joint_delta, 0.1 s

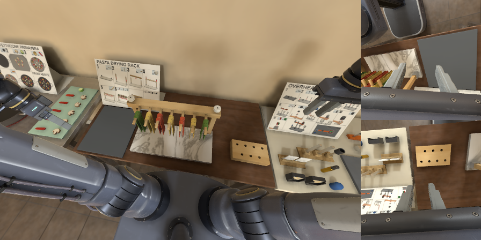R joints 64 7 57 81 -25 92 -9, 386 -399 372, 0 0 -100, 0 100 0, 30. L joints 60 1 4 88 0 91 -76, 236 492 306, 0 -34 -94, 33 89 -32, 58. Torso joints 530. Base. Camera 42 11 732, 55 9 -83, 16 -99 0

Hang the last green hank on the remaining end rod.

L497450500484440472608500 B500500500
